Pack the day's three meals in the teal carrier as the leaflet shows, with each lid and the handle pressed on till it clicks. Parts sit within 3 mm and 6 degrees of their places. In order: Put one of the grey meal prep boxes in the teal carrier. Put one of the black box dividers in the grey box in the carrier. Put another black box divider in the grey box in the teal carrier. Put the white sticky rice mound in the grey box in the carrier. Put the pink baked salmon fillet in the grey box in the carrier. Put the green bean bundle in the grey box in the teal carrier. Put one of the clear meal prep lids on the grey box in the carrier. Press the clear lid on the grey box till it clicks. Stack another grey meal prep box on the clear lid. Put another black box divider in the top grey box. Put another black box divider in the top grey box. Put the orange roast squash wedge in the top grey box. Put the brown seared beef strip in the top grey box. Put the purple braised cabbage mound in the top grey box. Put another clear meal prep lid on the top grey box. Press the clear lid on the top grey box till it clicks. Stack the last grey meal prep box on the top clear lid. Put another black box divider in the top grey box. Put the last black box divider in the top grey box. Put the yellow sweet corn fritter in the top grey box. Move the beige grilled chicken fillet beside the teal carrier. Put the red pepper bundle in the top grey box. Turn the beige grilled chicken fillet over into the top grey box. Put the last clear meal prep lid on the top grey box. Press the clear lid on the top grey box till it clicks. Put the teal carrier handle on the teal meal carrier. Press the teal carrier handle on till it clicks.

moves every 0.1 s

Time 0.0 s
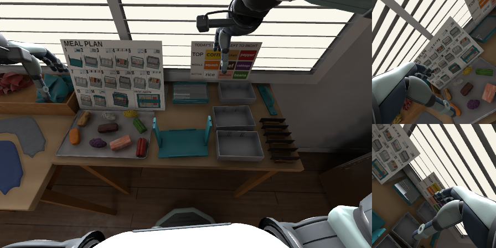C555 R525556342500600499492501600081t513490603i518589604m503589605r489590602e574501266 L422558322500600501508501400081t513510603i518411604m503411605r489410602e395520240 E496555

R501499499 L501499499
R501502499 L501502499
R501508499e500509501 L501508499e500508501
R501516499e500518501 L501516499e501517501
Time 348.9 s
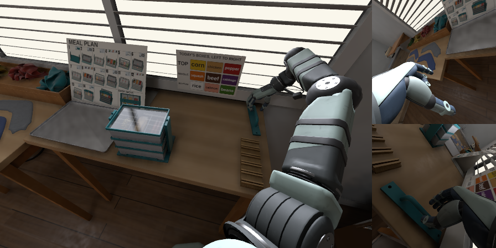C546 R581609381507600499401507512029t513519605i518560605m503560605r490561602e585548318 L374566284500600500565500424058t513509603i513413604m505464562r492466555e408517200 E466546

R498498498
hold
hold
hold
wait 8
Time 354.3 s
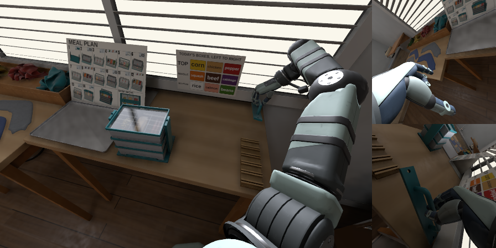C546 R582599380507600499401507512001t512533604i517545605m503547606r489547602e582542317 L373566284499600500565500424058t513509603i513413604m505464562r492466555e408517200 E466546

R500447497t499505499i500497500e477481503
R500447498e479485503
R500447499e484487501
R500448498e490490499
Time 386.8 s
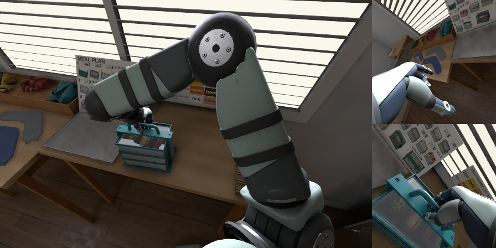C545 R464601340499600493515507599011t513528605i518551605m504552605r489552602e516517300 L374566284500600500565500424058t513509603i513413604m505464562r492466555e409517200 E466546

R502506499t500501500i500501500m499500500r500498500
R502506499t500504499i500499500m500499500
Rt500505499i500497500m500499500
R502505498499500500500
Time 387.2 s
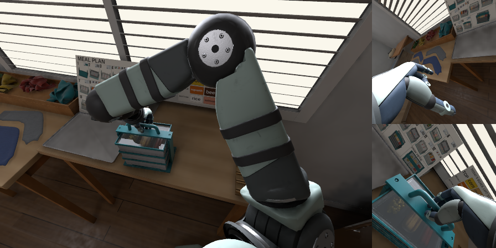C545 R464601341499600494515506599005t513533603i518550605m504550605r490551602e515517301 L374566284500600500565500424058t513509603i513413604m505464562r492466555e409517200 E466546

Rm500499500
Rt499495501i500501501m500500501
Rt499493502
Rt499493502i499501501
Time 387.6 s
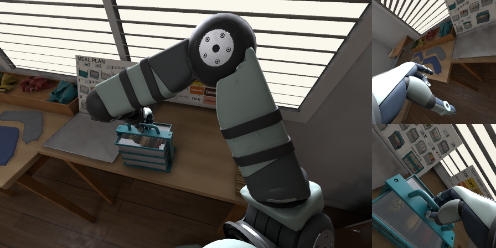C545 R464601341498600494515506599008t512530604i518549605m504550605r490551602e516517301 L374566284500600500565500424058t513509603i513413604m505464562r492466555e409517200 E466546

Rt500497501
hold
Rt500501499
hold
Ri500501500
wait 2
Rm500501500
Ri500502501
hold
Rm499501501
R502506498
hold
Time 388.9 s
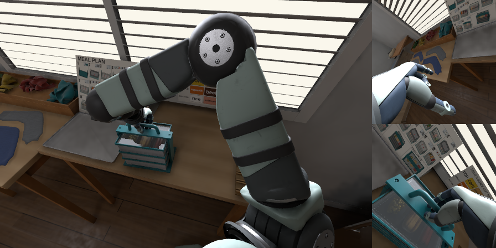C545 R464601341498600494515506599009t512529604i518550605m504550605r490551602e516517301 L374566284500600500565500424058t513509603i513413604m505464562r492466555e409517200 E466546

Rm501500500
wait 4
Rm499500500
hold
hold
hold
R502499498t500497501i501504501m500503501r500502500
R502492498t500494501i501509501m500507501r500506500
R502484499t500491500i500512500m500510500r500509500
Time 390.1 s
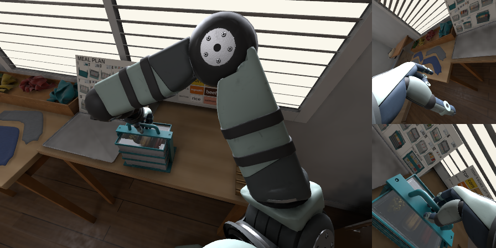C546 R464599340499600493515507599014t512527605i518554606m503553606r490553602e516516300 L374566284500600500565500424058t513509603i513413604m505464562r492466555e409517200 E466546

R502477498t500491500i500508500r500508500e504495495
R502466498i499503499e505492492
R505459498t501500500i500497499m500499500r500499500
R520464495t500498500i500500499m500501500r500502500
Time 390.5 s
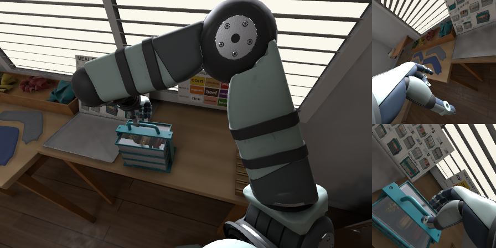C546 R464586339499600493515507599029t512519605i518560605m503560605r490560602e520512296 L374566284500600500565500424058t513509603i513413604m505464562r492466555e409517200 E466546

R537476491t500495500i500504500m500505500r500505500
R548488488t500491500i500509500m500509500r500509500
R552496488t500489500i500511500m500511500r500511500
R553500488
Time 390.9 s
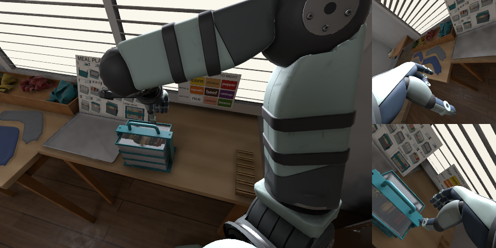C545 R482579335499600493515507599043t512512605i518567605m503567605r490568602e538506294 L374566284500600500565500424058t513509603i513413604m505464562r492466555e409517200 E466546

R550500488
R540500489
R528500492
R515500496
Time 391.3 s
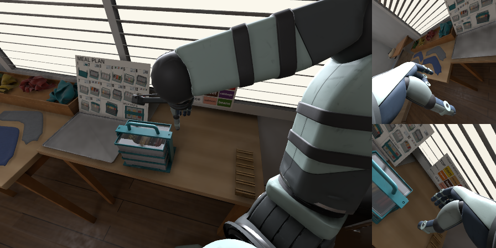C545 R499580332498600493515507599052t512507605i518572605m503572605r490572602e554506293 L374566284500600500565500424058t513509603i513413604m505464562r492466555e408517200 E466546

hold
hold
hold
hold
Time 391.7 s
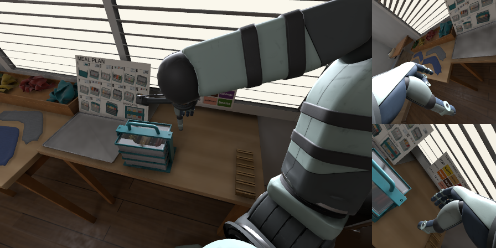C546 R500580331499600493515507599052t512507605i518572605m503572605r490572602e556506293 L374566284500600500565500424058t513509603i513413604m505464562r492466555e409517200 E466546

hold
R501499498
hold
hold
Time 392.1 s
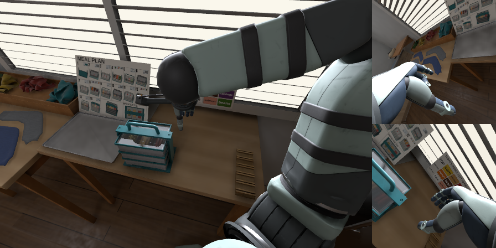C545 R500579331499600493515507599052t512507605i518572605m503572605r490572602e556506293 L374566284500600500565500424058t513509603i513413604m505464562r492466555e409517200 E466546

hold
hold
hold
hold
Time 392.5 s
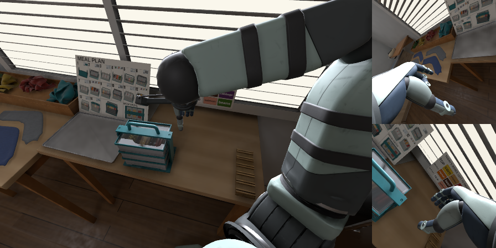C546 R500579331499600493515507599052t512507605i518572605m503572605r490572602e556506293 L374566284500600500565500424058t513509603i513413604m505464562r492466555e409517200 E466546

hold
hold
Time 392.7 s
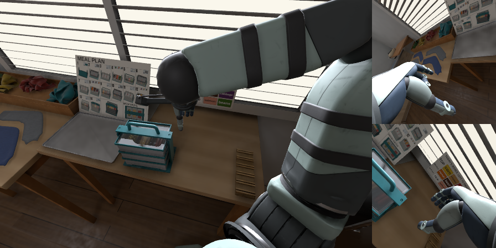C546 R500579331499600493515507599052t512507605i518572605m503572605r490572602e556506293 L374566284500600500565500424058t513509603i513413604m505464562r492466555e409517200 E466546

hold
hold
hold
hold
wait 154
done
